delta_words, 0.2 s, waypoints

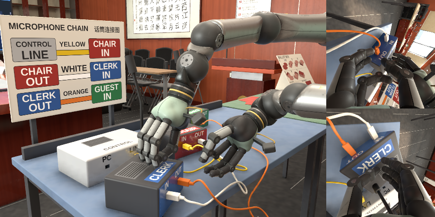R -21 259 621, -39 87 -31, -64 -49 -59, 3, tips 0 -10 144, 23 10 147, 0 10 147, -23 10 147. L 101 270 637, -78 49 -40, -34 -86 -38, 21, tips 0 9 145, 23 -23 147, 0 -30 147, -23 19 112. Base. Camera 1135, 0 22 97, 100 0 0

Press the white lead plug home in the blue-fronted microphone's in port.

R right 2 down 9 tipaway 0 open 16t500484505i500500500r500500500 L right 6 up 14 near 3 tipaway 7 cw 6 tipright 1t500501500i500500500m500499501r500499500 B500500500
